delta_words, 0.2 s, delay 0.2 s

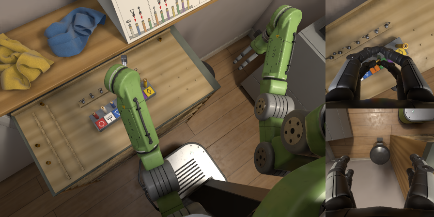R 467 819 484, 0 100 0, -83 0 -56, 126, tips 18 -74 147, 18 74 147, -18 74 147, -18 -74 147. L -73 757 304, -3 94 34, 100 0 7, 0, tips 19 5 146, 18 -6 146, -18 -14 147, -18 10 147. Base. Camera 894, 8 96 27, 100 -8 0

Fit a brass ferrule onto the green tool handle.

L down 10t500492496i500511495m500514495r500486494 B500500500
